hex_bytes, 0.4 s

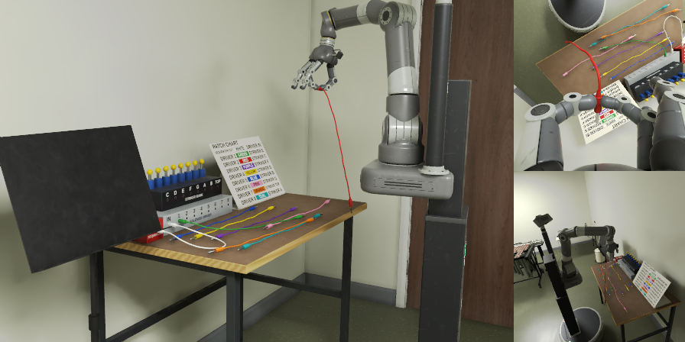R 246 46 2373, -17 98 -10, -85 -20 -49, 5, tips 0 -17 157, 30 94 176, 0 11 159, -30 94 176. Base. Camera 545, 0 16 99, 100 -1 0

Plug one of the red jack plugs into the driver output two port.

80EB19948800800800FFF800800800800800800800800800800800800800800800
